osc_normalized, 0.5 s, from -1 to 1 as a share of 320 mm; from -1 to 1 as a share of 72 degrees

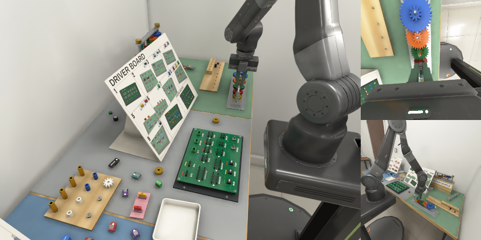R 286 -322 872, 0 0 -100, -100 -1 0, 11. Camera 305 602 1372, 20 -76 -62, -97 -26 1

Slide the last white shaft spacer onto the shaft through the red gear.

[-0.001, 0.000, -0.021, 0.000, 0.000, 0.000, 1.00]
